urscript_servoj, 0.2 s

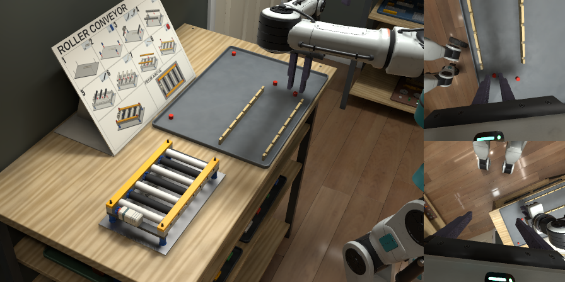R joints 116 4 -91 75 115 -97 72, 439 33 1103, 0 0 -100, 0 100 0, 128. L joints 91 47 -103 105 88 -78 0, 447 219 857, 0 0 -100, 85 53 0, 25. Torso joints 356. Base. Camera -530 1118 1732, 65 -41 -64, -51 -86 4
servoj([2.0221, 0.0712, -1.5937, 1.3023, 2.0043, -1.6965, 1.2538]) # right
rq_move(0) # right
servoj([1.5865, 0.8279, -1.7962, 1.8313, 1.5283, -1.3638, -0.0034]) # left
rq_move(206) # left
set_torso([0.356])
set_base([0.000, 0.000, 0.0000])

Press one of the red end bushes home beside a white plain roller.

servoj([1.5560, 0.8219, -1.8062, 1.8191, 1.5006, -1.3363, -0.0036]) # left
set_base([0.000, 0.000, 0.0001])
